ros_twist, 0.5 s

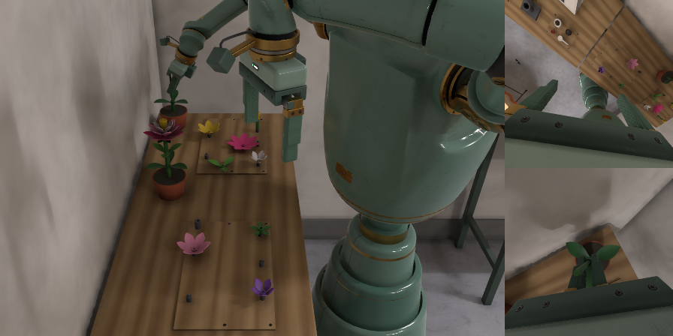R 313 -741 135, 32 -27 -91, -65 -76 0, 11. L 436 180 487, 0 0 -100, 0 -100 0, 110. Base. Camera 736 739 858, -36 -74 -56, -90 43 1

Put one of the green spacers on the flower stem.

right_twist: {linear: {x: -0.001, y: -0.001, z: -0.036}, angular: {x: 0.00, y: 0.00, z: 0.00}}
right_gripper: {position: 0.031}
left_twist: {linear: {x: 0.000, y: 0.000, z: 0.000}, angular: {x: 0.00, y: 0.00, z: 0.00}}
left_gripper: {position: 0.110}
cmd_vel: {linear: {x: 0.000, y: 0.000}, angular: {z: 0.000}}
